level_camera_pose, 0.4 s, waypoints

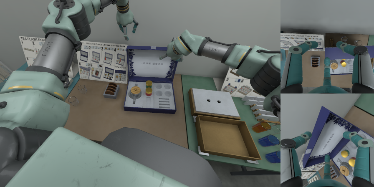R 180 383 589, 0 67 74, -10 73 -67, 94, tips 0 -55 147, 47 27 147, -48 28 147. L -76 321 718, 5 93 36, 91 -19 36, 57, tips 0 37 146, 32 -18 146, -32 -19 146. Base. Head 22 52. Camera 690, 0 80 61, 100 0 0
R545596397500567574490573433094t500500500i500500500m500500500 L481580429505593536591481536057t500500500i500500500m500500500 B500500500 E500500

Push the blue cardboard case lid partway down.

R544602410500563578497578437094 E501500
